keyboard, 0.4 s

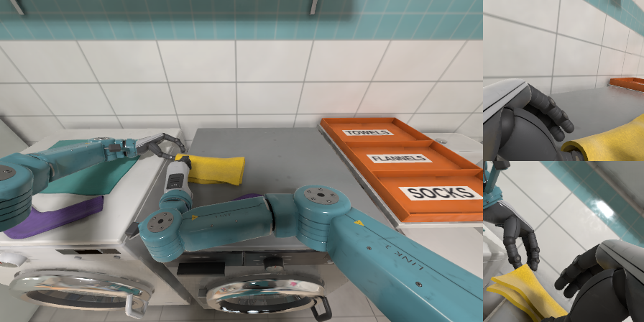R -169 350 342, -7 72 69, -7 -69 72, 37, tips 14 21 125, 21 73 125, 4 73 126. L -234 365 475, 82 56 -13, -34 31 -89, 25, tips 15 -27 124, 21 -67 126, 4 -67 125. Base. Head 0 40. Camera 393, 0 65 76, 100 0 0

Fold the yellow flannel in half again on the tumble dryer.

R> x1 L> a21 r6 s3 i5 e3 j2 z12 thumb 0 2 0 index 0 -2 0 middle 0 -2 0
